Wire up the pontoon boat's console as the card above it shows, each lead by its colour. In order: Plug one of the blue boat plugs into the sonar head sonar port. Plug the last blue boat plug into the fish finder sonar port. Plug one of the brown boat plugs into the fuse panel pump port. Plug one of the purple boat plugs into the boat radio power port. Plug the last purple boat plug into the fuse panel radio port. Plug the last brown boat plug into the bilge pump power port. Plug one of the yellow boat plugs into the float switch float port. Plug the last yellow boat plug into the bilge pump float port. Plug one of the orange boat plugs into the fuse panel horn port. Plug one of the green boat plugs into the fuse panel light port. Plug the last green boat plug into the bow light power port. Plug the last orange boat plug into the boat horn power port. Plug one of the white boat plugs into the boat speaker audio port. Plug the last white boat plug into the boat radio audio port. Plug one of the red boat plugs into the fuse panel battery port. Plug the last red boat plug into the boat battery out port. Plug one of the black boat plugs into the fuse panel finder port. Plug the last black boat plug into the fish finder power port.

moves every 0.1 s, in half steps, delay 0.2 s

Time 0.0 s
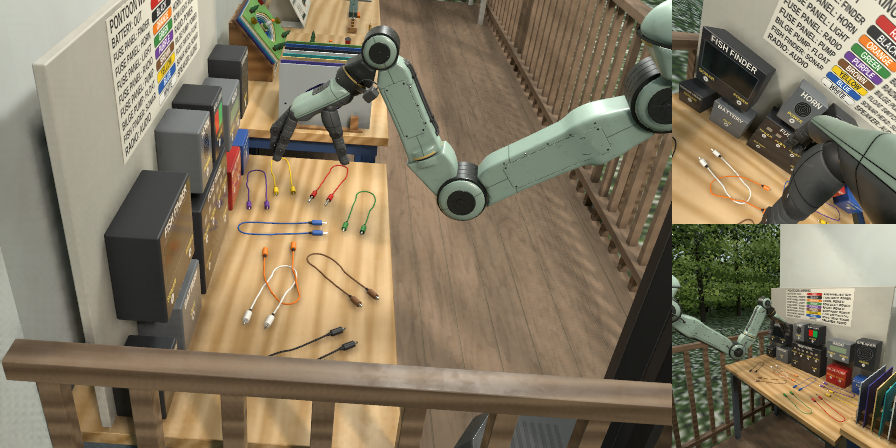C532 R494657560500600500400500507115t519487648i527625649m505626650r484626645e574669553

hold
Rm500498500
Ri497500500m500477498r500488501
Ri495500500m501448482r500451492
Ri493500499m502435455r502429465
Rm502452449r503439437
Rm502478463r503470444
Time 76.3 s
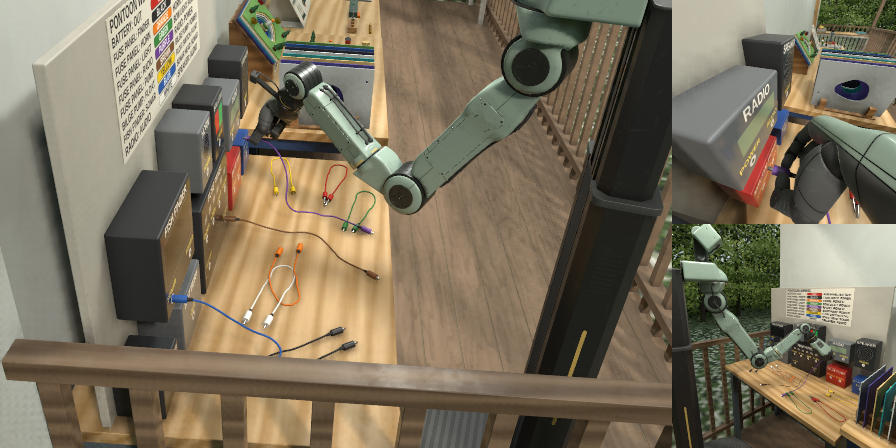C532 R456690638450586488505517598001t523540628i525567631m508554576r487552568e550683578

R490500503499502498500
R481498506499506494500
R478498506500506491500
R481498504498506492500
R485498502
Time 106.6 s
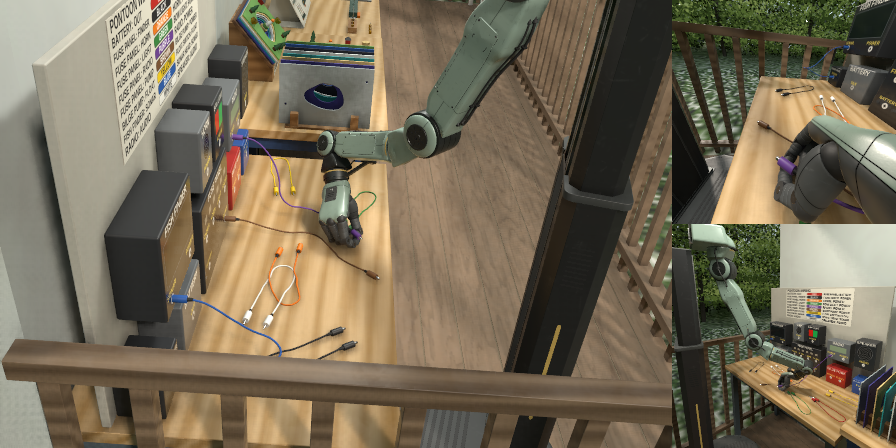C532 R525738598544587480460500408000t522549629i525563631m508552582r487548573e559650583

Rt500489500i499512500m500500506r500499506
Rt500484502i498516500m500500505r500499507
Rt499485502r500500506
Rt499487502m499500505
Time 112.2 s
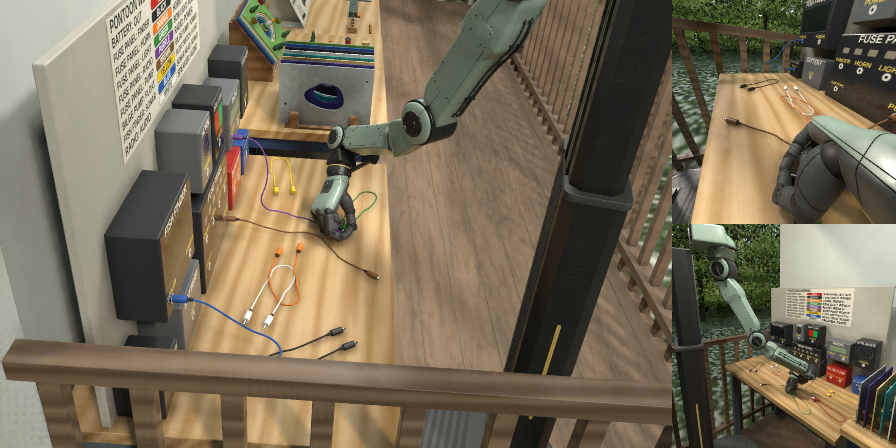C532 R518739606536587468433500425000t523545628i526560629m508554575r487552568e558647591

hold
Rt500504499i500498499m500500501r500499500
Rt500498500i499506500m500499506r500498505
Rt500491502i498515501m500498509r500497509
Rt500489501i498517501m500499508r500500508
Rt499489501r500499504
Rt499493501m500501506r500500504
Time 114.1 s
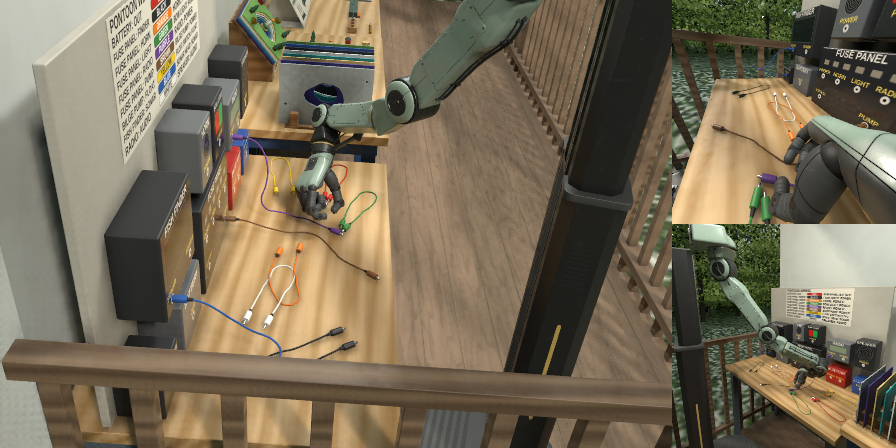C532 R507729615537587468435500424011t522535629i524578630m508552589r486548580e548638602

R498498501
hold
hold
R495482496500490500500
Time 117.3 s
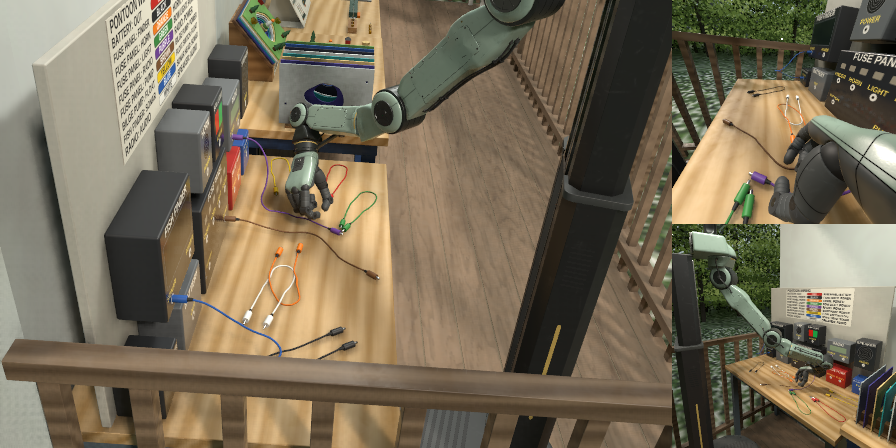C532 R502728616543587476452500412011t522535629i524578630m508552589r486548580e542646601

R523530487501500502500
R521530488
R514528492
R507524496
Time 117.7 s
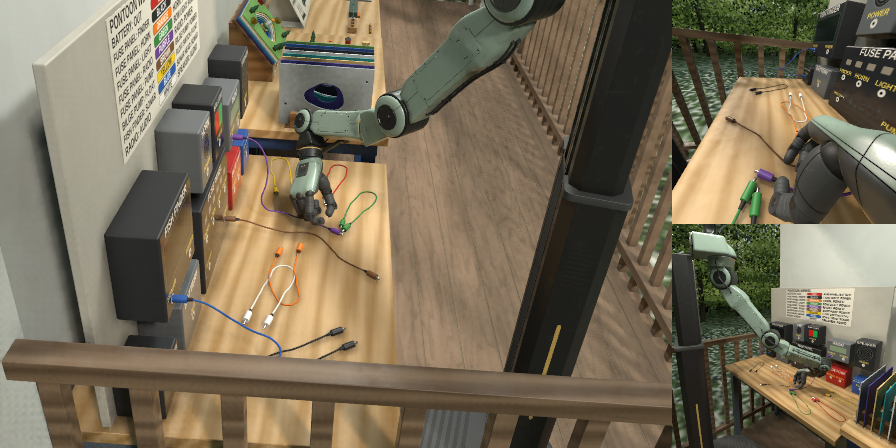C532 R506732614542587476452500412011t522535629i524578630m508552589r486548580e544648600

R503518498
R502510499
R507504496
R512500493
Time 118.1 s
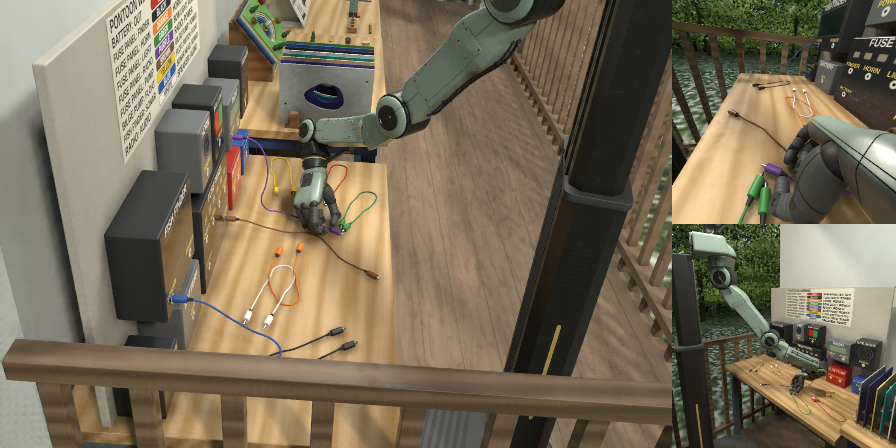C532 R508737613542587476452500412011t522535629i524578630m508552589r486548580e544648600

R514500492
R512502493t500501500i500498500
R508502493t500504500i500495500
R502504496
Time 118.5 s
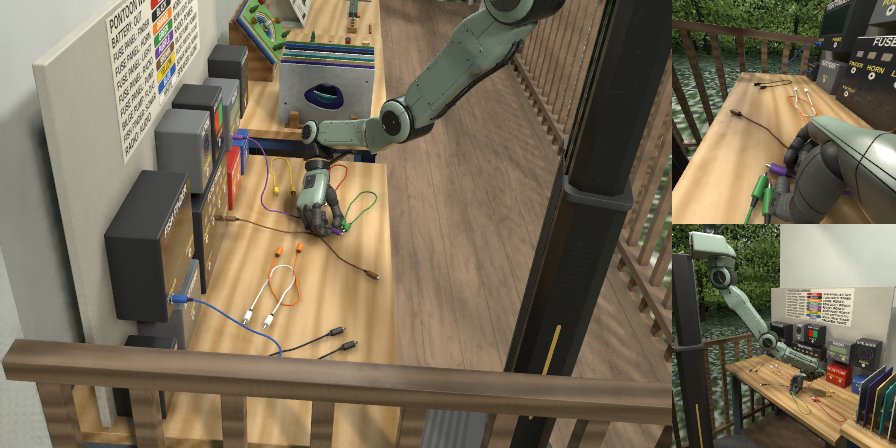C532 R510738612542588477452500412011t522535629i524578630m508552589r486548580e547650598

Ri500495500
R500502500t500502500i501495500
Ri501495500
Rt500501500i501495500
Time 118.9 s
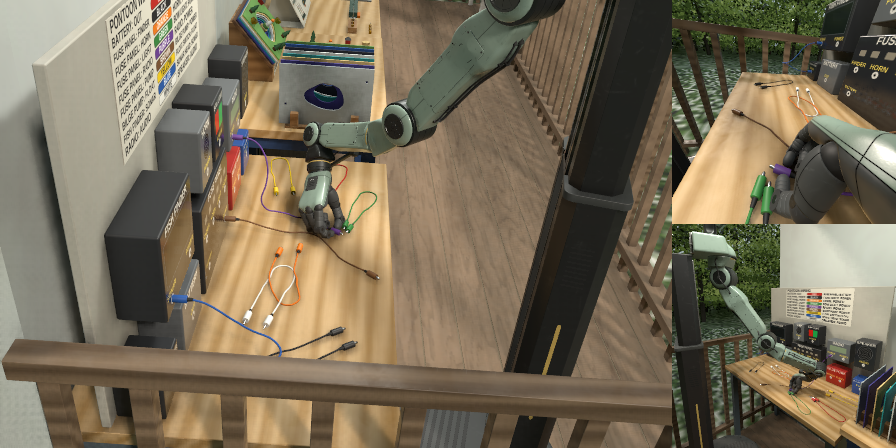C532 R511739611542588477452500412005t522539629i524574631m508552589r486548580e548651597

Rt500499500i500499500
Rt500501499i500498499r500500499
Rt500503498i500496497m500500497r500500497
R500502500t501506498i501494497m500500496r500500496
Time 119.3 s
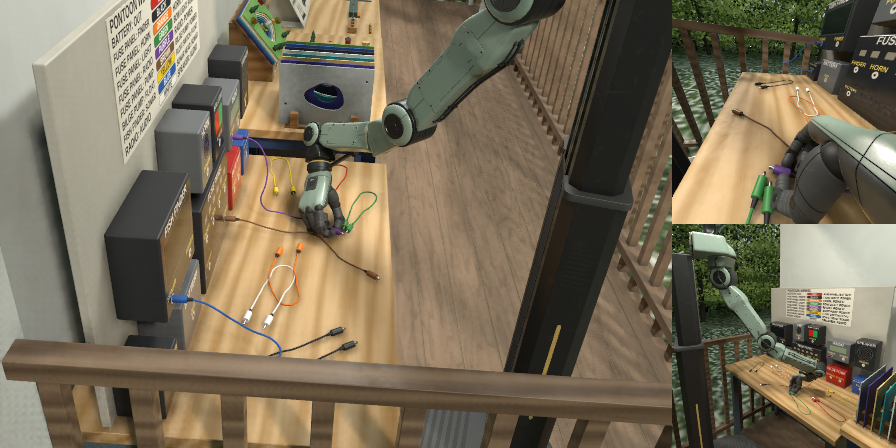C532 R511739611542588477452500412002t522540629i525569631m508552589r486548580e548651597

Rt500503499i500497498
Ri500498500m500500496r500500496
Rt500502500m500500496
Rr500500497
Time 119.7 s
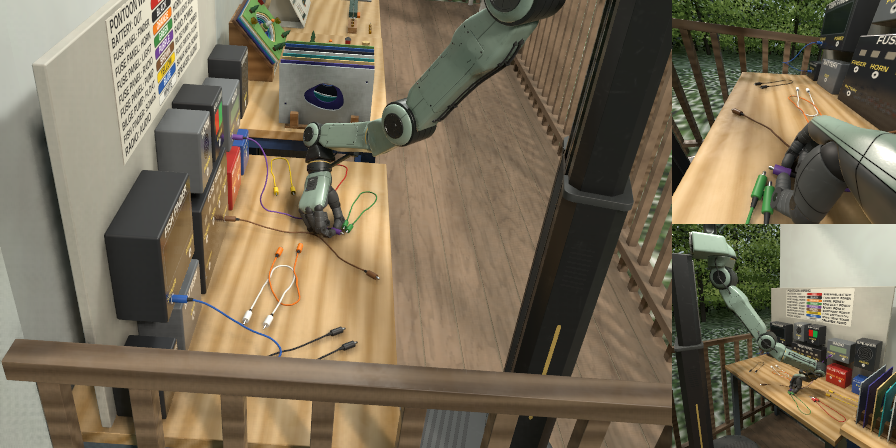C532 R511739611542588477452500412001t523540628i525568630m508552586r486548576e548651597

Rt500503499i501497498m500500496r500501497
Rt500504499i501496498r500501497
R500498500t500505498i501495497m500500497r500501497
R500488500t500507498i501493497m500501497r500501497
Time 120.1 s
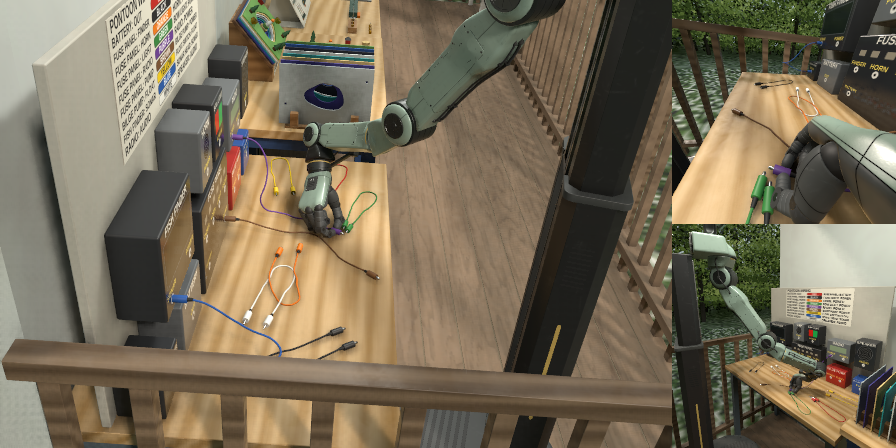C532 R511739611542588477452500412001t523540628i524568631m508552581r486549573e548651597

R500474500500504500500t501504498i501496498
R498464501502524499500t501503499i501497499r500501498
R496460500502544496500r500501499
R491458500501554497500t500504499i500496498m500501499
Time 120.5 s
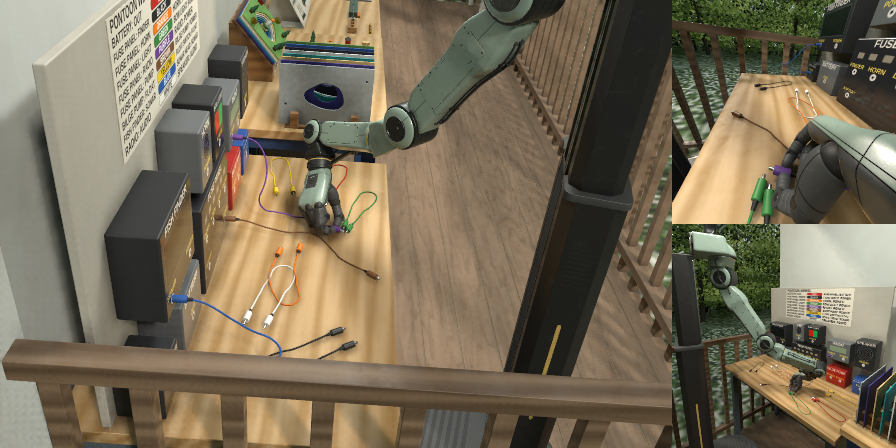C532 R511737611542588476451500413000t522541628i525568630m508553578r486550569e550653595

R484458500501558497500t501505498i501494497
R475462500501560497500t501506497
R469468499501560497500t501507497i501493496r500501499
R465474499501560497500t501508497i501493496
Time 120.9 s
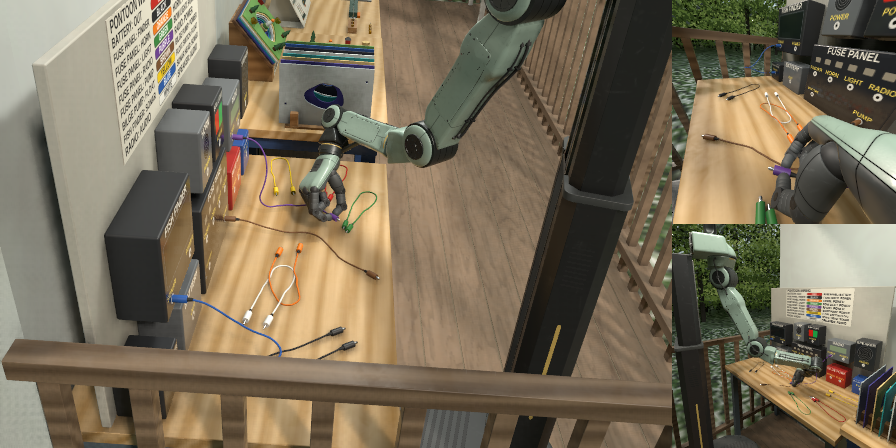C532 R509728611533588465425502434001t522541628i525568631m508554577r486551568e561660587

R461478499500560496500
R457482497500560496500t501509497i501492496
R456486495501562497500
R458486494501562497500
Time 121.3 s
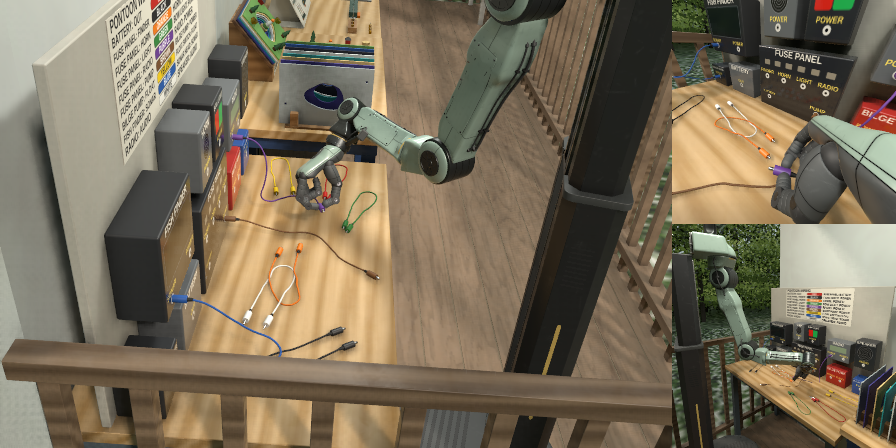C532 R499720610515587454402506479001t522541628i525568630m508554576r486552567e569664578

R458486494499560498500
R458486494499560498500
R458488494499560498500
R458488494499558498500
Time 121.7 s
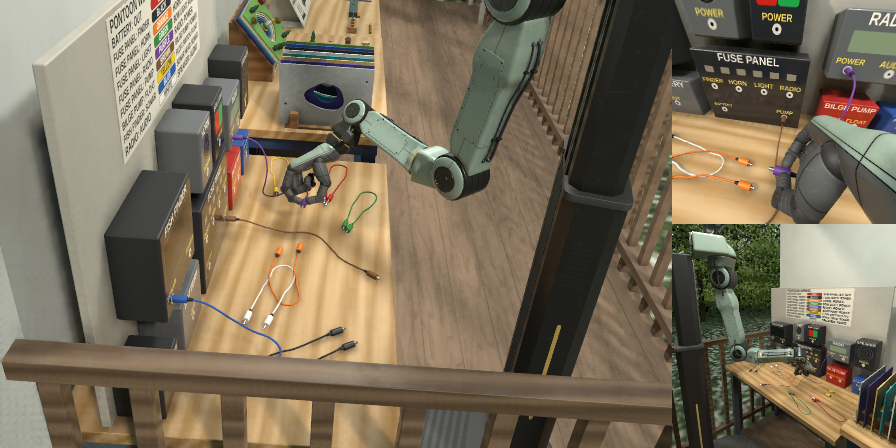C532 R489717609495587451404509525000t522542628i524568631m508554576r486552567e576667567

R459488496499556498500
R463488496500554500500
R466488496498550501500
R466488496498546501500
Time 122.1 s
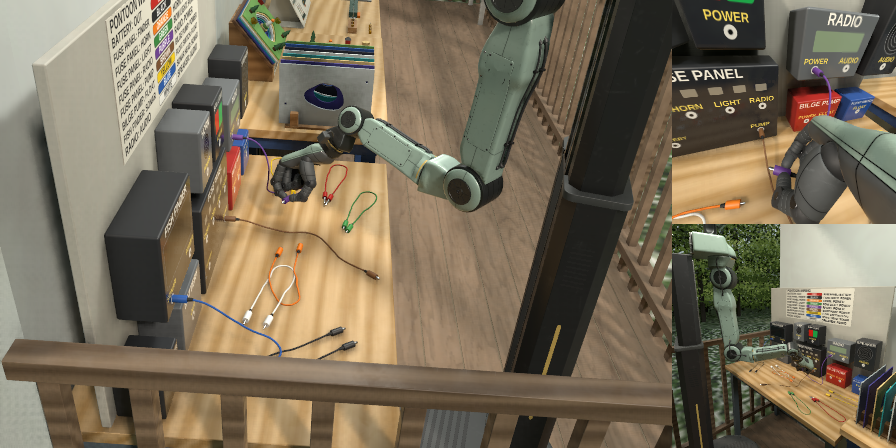C532 R480715608479587455420512559000t522542628i524568631m508554576r486552567e581668559

R467490494499546498500
R468490495499546498500
R466490496498544501500
R466492496498546501500
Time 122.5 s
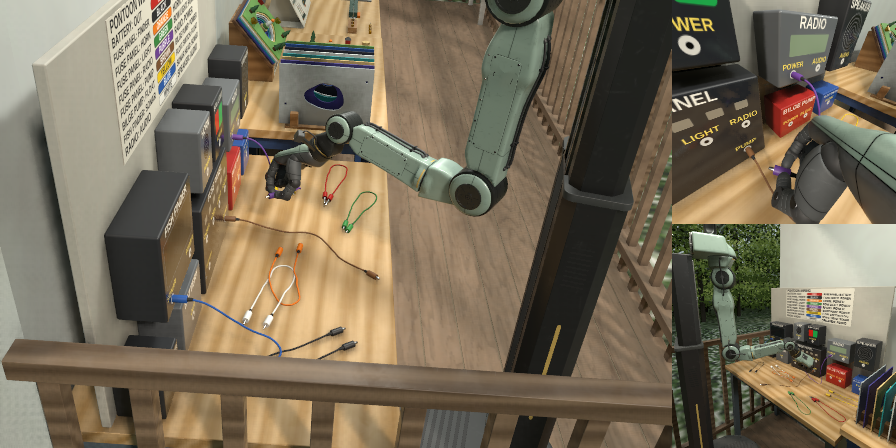C532 R472712608464586464448513584000t522542628i524568631m508554576r486552567e582668556

R465492495497548499500
R461494497496542500500
R455498498497534499500
R463500500497524499500
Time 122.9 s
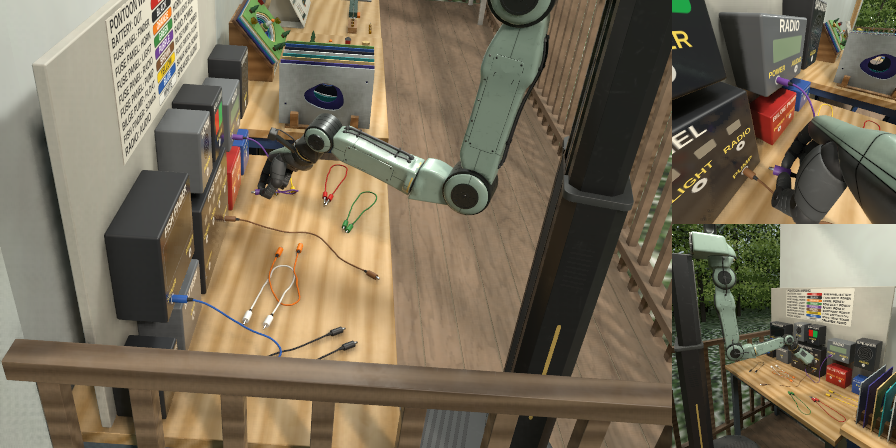C532 R464710608454586478481515597000t522542628i524568631m508554576r486552567e577668557

R479498500498514501500
hold
Rt502505498i501494497
Rt502503499i501496498
